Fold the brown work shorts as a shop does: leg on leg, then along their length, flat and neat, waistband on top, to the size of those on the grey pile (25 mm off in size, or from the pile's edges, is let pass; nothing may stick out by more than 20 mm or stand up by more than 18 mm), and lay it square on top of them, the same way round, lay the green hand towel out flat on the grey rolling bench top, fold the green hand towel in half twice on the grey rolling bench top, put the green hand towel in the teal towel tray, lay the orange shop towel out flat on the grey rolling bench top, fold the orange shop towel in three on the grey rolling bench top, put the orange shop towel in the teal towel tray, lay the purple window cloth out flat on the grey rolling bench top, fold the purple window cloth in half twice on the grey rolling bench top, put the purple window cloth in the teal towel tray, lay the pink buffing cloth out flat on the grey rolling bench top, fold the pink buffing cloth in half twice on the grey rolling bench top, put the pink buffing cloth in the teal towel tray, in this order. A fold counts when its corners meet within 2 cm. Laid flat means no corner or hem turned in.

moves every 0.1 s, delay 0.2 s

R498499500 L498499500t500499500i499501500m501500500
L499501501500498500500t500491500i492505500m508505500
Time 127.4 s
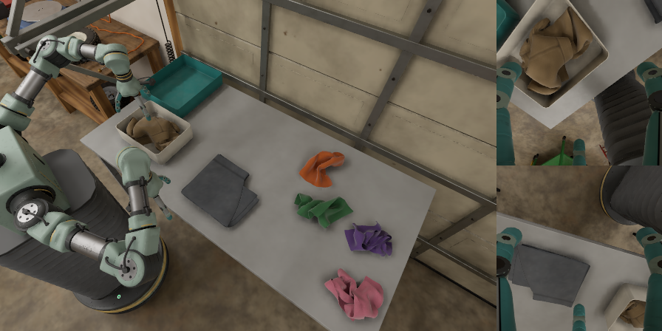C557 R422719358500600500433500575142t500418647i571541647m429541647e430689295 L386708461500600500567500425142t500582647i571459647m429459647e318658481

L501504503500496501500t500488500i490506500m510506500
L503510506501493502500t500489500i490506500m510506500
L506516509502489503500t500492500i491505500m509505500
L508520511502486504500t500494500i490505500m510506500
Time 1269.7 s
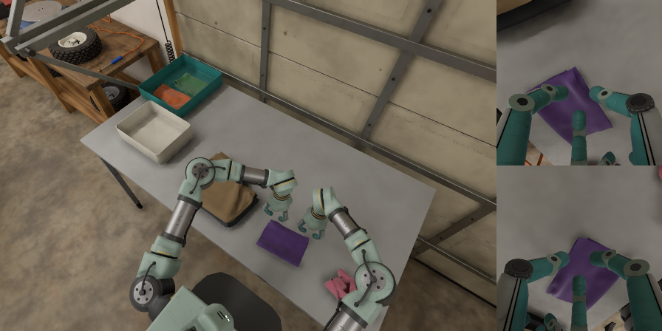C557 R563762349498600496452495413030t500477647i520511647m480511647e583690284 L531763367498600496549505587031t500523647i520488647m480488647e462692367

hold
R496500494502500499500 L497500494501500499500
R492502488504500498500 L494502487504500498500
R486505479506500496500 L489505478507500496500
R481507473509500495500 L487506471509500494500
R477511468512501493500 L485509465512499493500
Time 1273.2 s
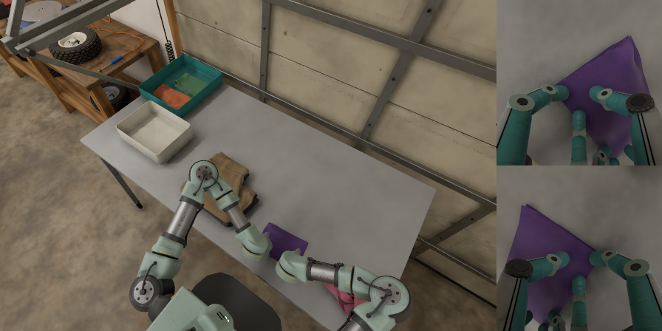C557 R545781322516594529454534418030t500477647i520511647m480511647e591694276 L517780338517594529546466582031t500523647i520488647m480488647e464697368

R499484499e498487496 L499484498
R498479497500501500500 L497479497
R498471493499502500500 L494471497499502501500
R499464488498504501500 L488464497498504502500
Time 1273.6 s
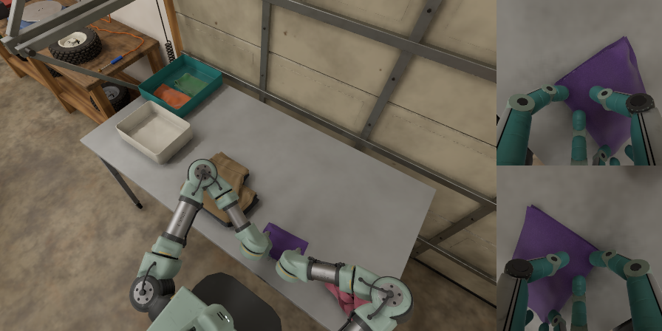C557 R545776321516594529454534418030t500477647i520511647m480511647e591690275 L516776337517594529546466582031t500523647i520488647m480488647e463692367

R501459481497505502500 L481459499497505502500
R504459474496506502500 L475458502497505502500
R505461469496505502500 L472462504497505502500
R506466469497505502500 L473467505497505503500
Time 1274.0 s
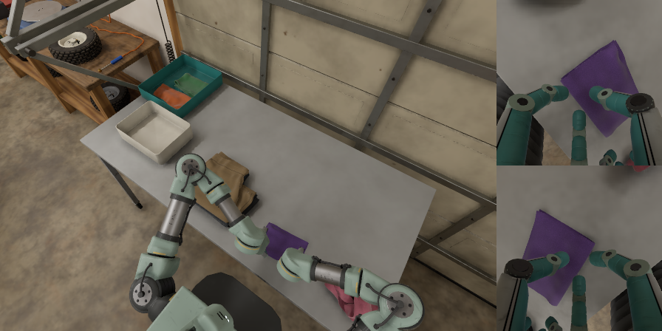C557 R545763315516595526449530420030t500477647i520511647m480511647e592681268 L511762337516595526551470581031t500523647i520488647m480488647e452683367

R506473475 L478474504
R506480482498502501500 L484480502498502502500
R504488490 L491488500
R502494495499501500500
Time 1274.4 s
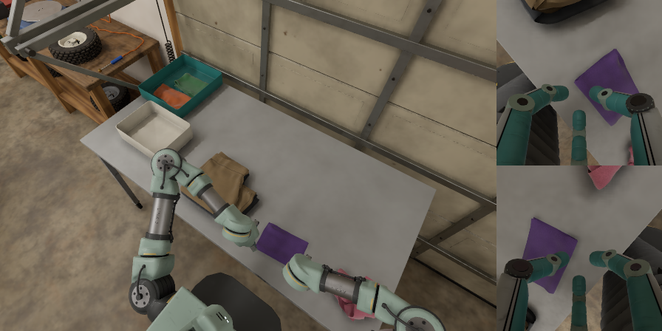C557 R547752306515596522444527421030t500477647i520511647m480511647e595675257 L502752338515596522555473579031t500523647i520488647m480488647e439678366

hold
hold
hold
hold
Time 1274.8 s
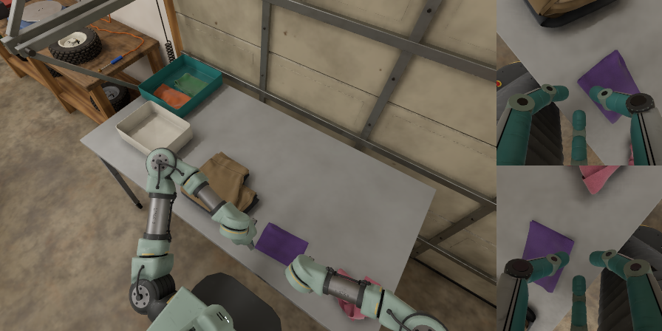C557 R548751305515597521444526422030t500477647i520511647m480511647e595674255 L501751339515597521556474579031t500523647i520488647m480488647e438678366

R500499500 L500499500
R501499501 L501499501 B498500500
R502499502 L502499502 B497500500
R502499503 L502499503 B495500500
R503499504 L503498503 B494500500
R504499505e499500500 L504499505 B492501500
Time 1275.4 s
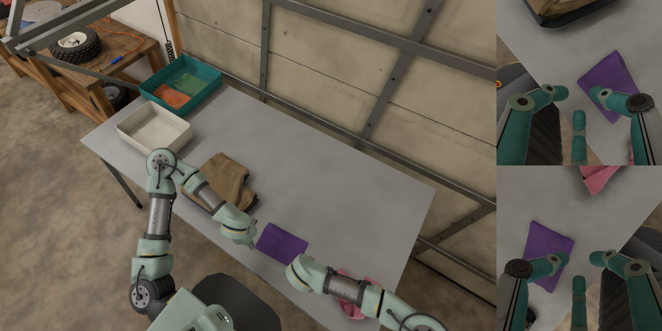C557 R548751305515597521444526422030t500477647i520511647m480511647e595674255 L501751339515597521556474579031t500523647i520488647m480488647e437678365

R505499506 L505499506 B492501500
R506498507 L506499508e501500499 B491501500
R507498509 L507498509 B489500500
R508499509 L508498509 B488500500
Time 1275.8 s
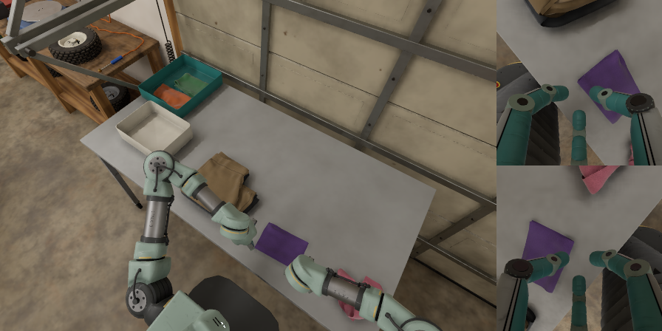C557 R548751305515596521444526422030t500477647i520511647m480511647e592674252 L501751338515597521556474579031t500523647i520488647m480488647e435678363

R508499509 L508499509 B487500499
R509499510 L509499510 B486501499
R509499512 L510499512 B485501500
R509499512 L510498512 B485501500
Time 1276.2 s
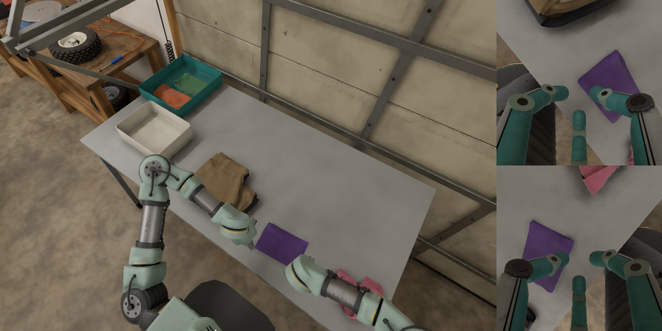C557 R548751304515597521444526422030t500477647i520511647m480511647e590675247 L501751338515597521556474579031t500523647i520488647m480488647e433678359

R510499513 L510499513 B484501500
R511499513 L511499513 B483501500
R511498513 L511499513 B483501500
R511498514 L512498514 B483501500
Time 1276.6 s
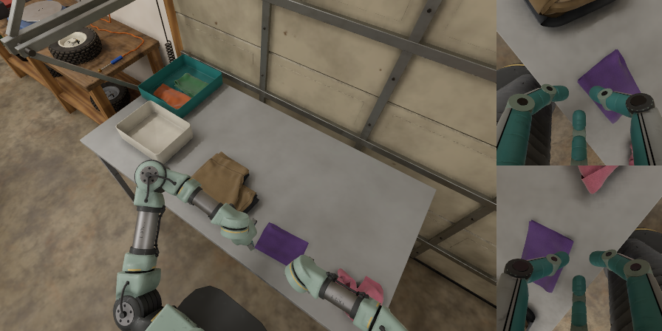C557 R548751304515597521444526422030t500477647i520511647m480511647e586676243 L501751338515597521556474579031t500523647i520488647m480488647e430679354

R512499515 L512499514 B482501500
R513499515 L512499515 B482501500
R512499514 L511499514 B482501499
R512498514 L512498514 B482501499
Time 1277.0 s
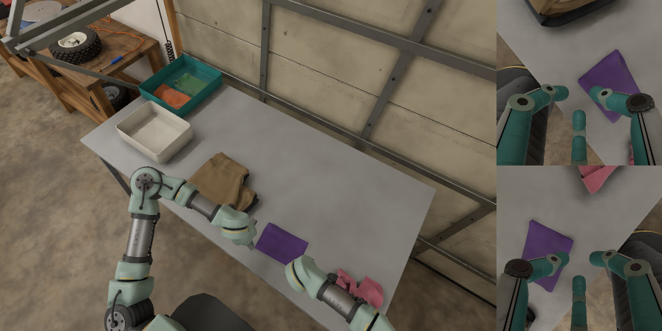C557 R548751304515597521444526422030t500477647i520511647m480511647e581677239 L501751338514597521556474579031t500523647i520488647m480488647e427680348

R512499514 L512499514 B482500500
R512498514 L512499514 B483500500
R512499514 L512499514 B483501500
R511499514 L512499514 B483501499
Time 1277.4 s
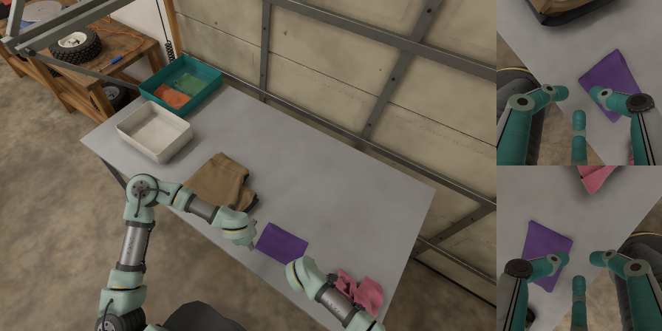C557 R548751304515597521444526422030t500477647i520511647m480511647e577678234 L501751338515597521556474579031t500523647i520488647m480488647e426681343

R510499513 L510499514 B484501500
R509498512 L509498512 B485501500
R510499511 L510498511 B485501500
R509499511 L509499511 B486501500
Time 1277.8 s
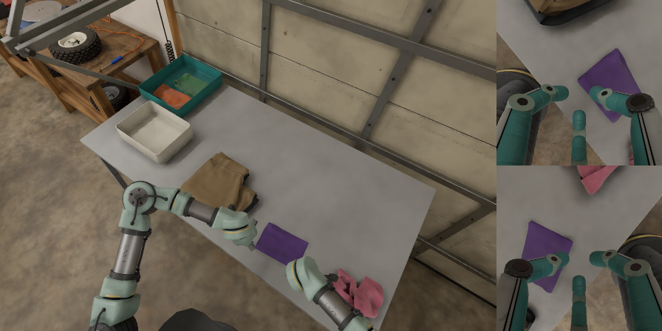C557 R548751304515597521444526422030t500477647i520511647m480511647e572680231 L501751338515597521556474579031t500523647i520488647m480488647e424682338

R509499510 L508499510 B487501500
R508499509 L507499510 B488500500
R507499509 L507499509 B489500500
R506498507 L507499507 B491500500
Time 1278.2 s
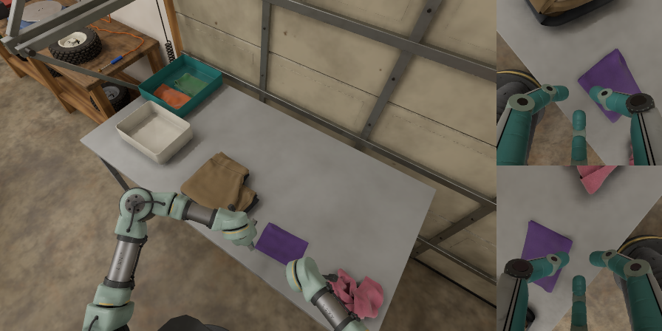C557 R548751304515597521443526422030t500477647i520511647m480511647e568681229 L501751338515597521556474579031t500523647i520488647m480488647e423683333

R505499506 L506498506 B492501499
R504499506 L504499506 B493501499
R504499505e497500505 L503499505 B494500500
R502498503 L502499503 B495500500
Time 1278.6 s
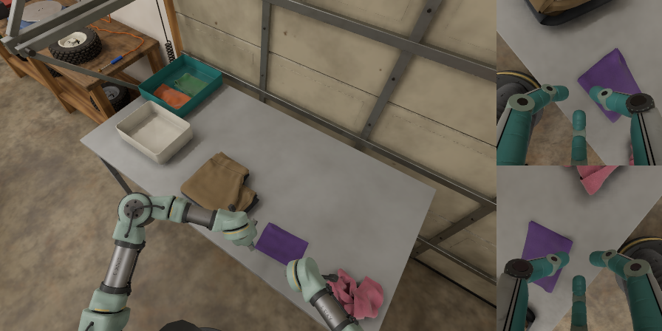C557 R548751304515597521443526422030t500477647i520511647m480511647e566681227 L502751338515597521556474579031t500523647i520488647m480488647e423684331

R502498501 L502498501 B496500500
R501499500 L501498500
hold
L500499500
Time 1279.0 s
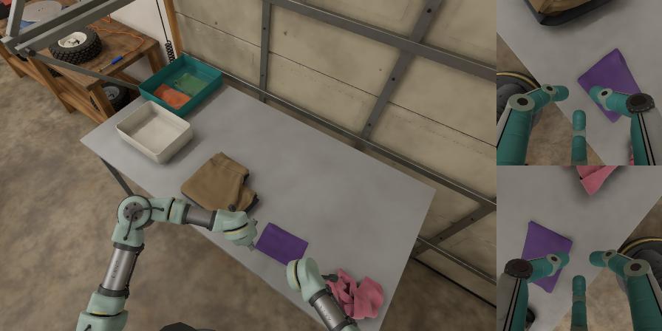C557 R548751304515597521443526422030t500477647i520511647m480511647e564681226 L501751338515597521556474579031t500523647i520488647m480488647e423684329

hold
hold
hold
R499503504 L504502501
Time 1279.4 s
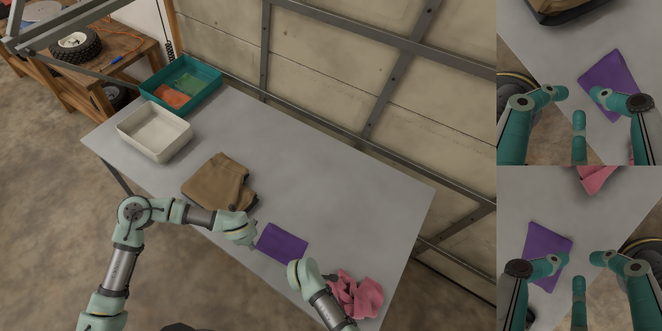C557 R548751304515597521443526422030t500477647i520511647m480511647e564681226 L502751338515597521556474579031t500523647i520488647m480488647e423684329

R499508511501499500500 L510506503501499499500
R498514521501498499500 L517513505501498499500
R498517528502497499500 L521517507502497499500
R498519534502496498500 L525521508502496499500
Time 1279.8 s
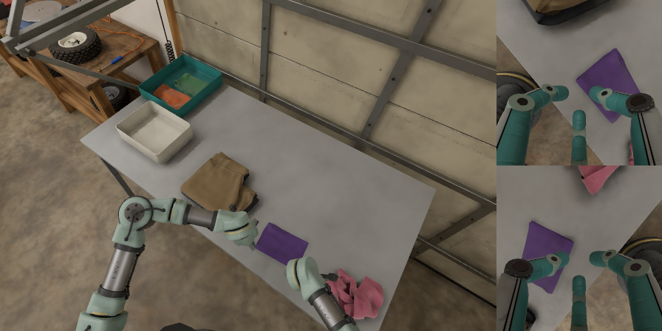C557 R548753306515596522444527422030t500477647i520511647m480511647e563683230 L504753339515596522555473579031t500523647i520488647m480488647e426686329

R498521538503496498500 L527523508503496498500
R498524538503495498500 L528526508504495497500
R499527535504494498500 L525528507504495497500
R501527524504495498500 L518527505503495497500
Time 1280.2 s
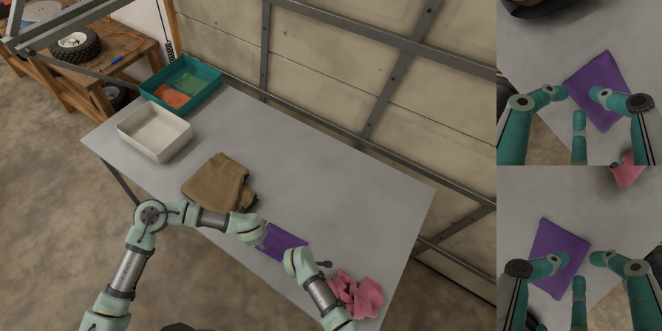C557 R548759317516596524448529420030t500477647i520511647m480511647e560688237 L512760342515596524552471580031t500523647i520488647m480488647e433690328

R501526513503496498500 L510525501503496498500
R501522504502498499500 L504522499
R499519501 L501520498
R499516499 L500516499
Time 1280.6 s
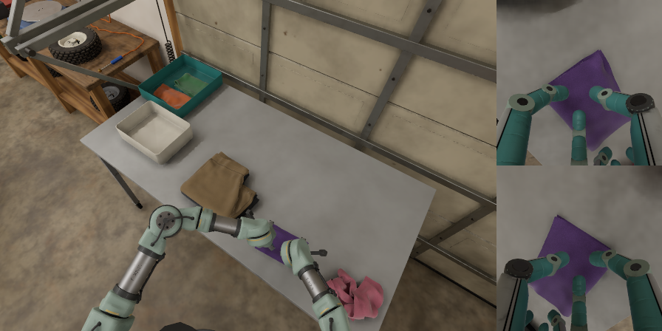C557 R548771328516594529454533418030t500477647i520511647m480511647e557698245 L520771344516594530546466582031t500523647i520488647m480488647e442699328

R499515500 L499514499
R499512500 L499510499
R499509499 L498508498
hold
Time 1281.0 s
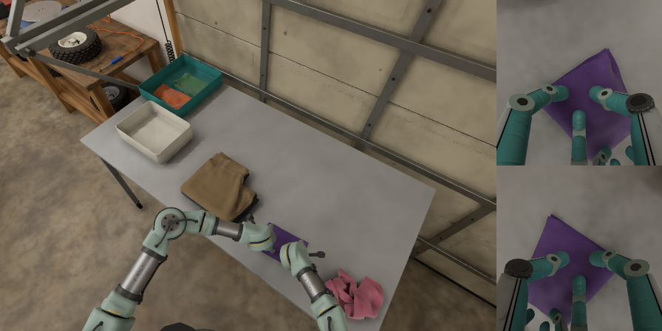C557 R548777328516594530454534418030t500477647i520511647m480511647e557701246 L520777344516594530545466582031t500523647i520488647m480488647e442702328

hold
hold
hold
hold
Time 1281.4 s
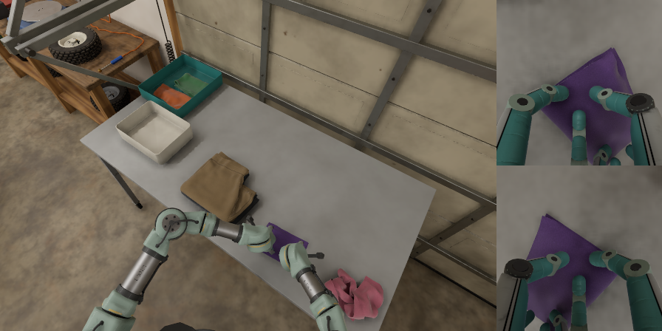C557 R548779328516594530454534418030t500477647i520511647m480511647e557703246 L520779344516594530545466582031t500523647i520488647m480488647e442703328

R500499500
L499499499
R499500499 L499500499
L499501499
R499501498
R500501499 L500500499
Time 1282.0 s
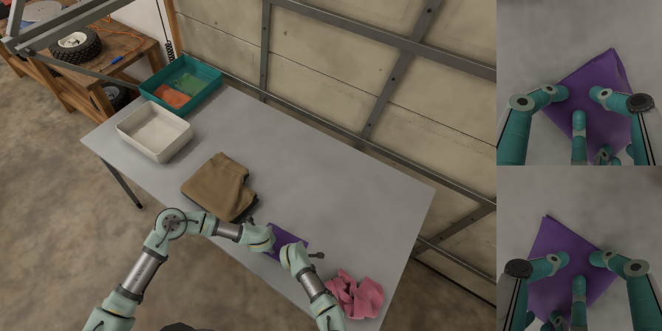C557 R548779329516594530454534418030t500477647i520511647m480511647e557703246 L520780344516594530545466582031t500523647i520488647m480488647e442703328

L500500499
hold
hold
hold
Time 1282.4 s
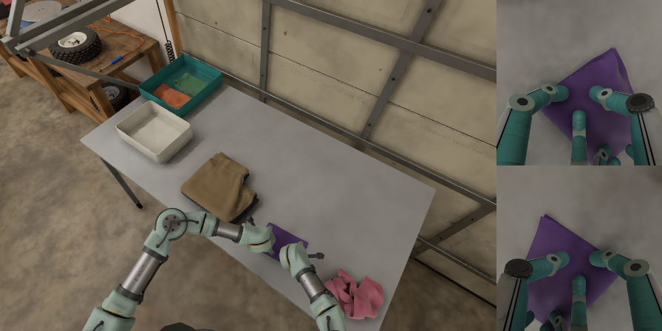C557 R548780329516594530454534418030t500477647i520511647m480511647e557704246 L520780344516594530545466582031t500523647i520488647m480488647e442704328

hold
R499499499 L499499499
R499500499 L499500499
R499501499
L499501499
R499500499 Li499500500
R499500498
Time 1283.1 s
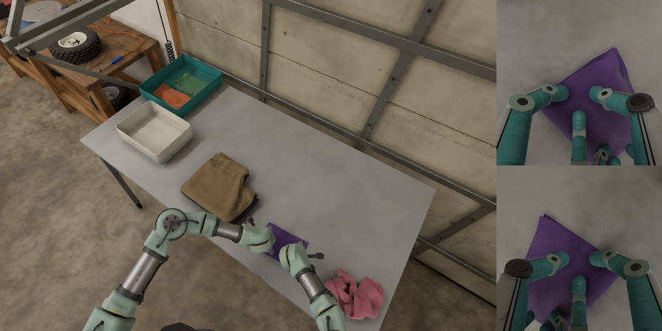C557 R548781329516594530454534418030t500477647i520511647m480511647e557704246 L520781344516594530545466582031t500523647i520488647m480488647e442704328

R498501496 L498500497
R496501493500501500500 L496500495500501500500m501500499
R494501491m500501500 L494500492
R492500488500502500500 L492500490500502500500
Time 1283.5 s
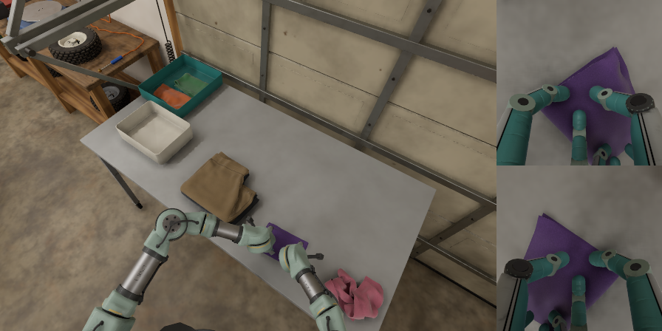C557 R548781328516594530454534418029t500477647i520510646m480510646e557704246 L519781343516594530546466582029t500523647i519489646m480489647e442704328

R491500486m500502501 L491500489i501498501
R490500485500502500500i500502501m500503501 L491499488500502500500
R490500485500502500500 L491500487500502500500i502498501m500499501
R490500485 L491500487500502500500i502497501
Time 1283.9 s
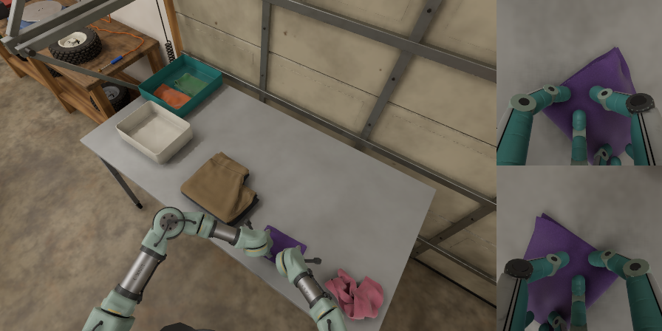C557 R545781324517594530453534419029t500477647i520510646m481510646e558703244 L517781340517594530547466581028t500523647i518490646m481489646e440704329

R490500485500502500500i500503501m499503501 L491500488
R490500485 L491500488500502500500i502497501
R491501486499502500500 L491500488i502497501m499500500
R491501485499502500500m498503501 L491500487499502500500
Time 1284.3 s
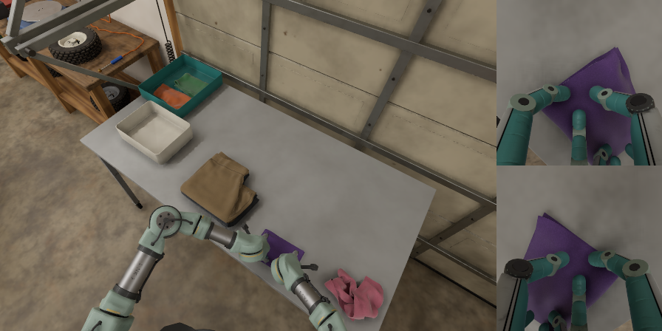C557 R541781319518594530451535420029t500477647i519511647m481511646e560701242 L514781335518594530549465580029t500523647i519490646m481489647e438702330

R490500485i501502501 L491500487i502496501m499499500
R490500485500502500500 L491500488500502500500
R490501485500502500500 L491500488
R490501485500502500500i502503500 L490500488500502500500
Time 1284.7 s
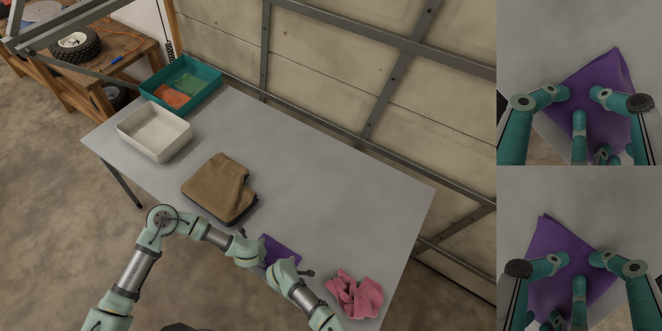C557 R538781314518594529449534421029t500477647i519511647m480511647e561700241 L511781331519594529551466579029t500523647i519489646m480489646e436702331

R490500485499502500500 L491500487
R490500485499502500500 L491500487500502500500i502496502
R491500486499502500500 L491500487
R491500486500502500500i501501501 L491500488500502500500
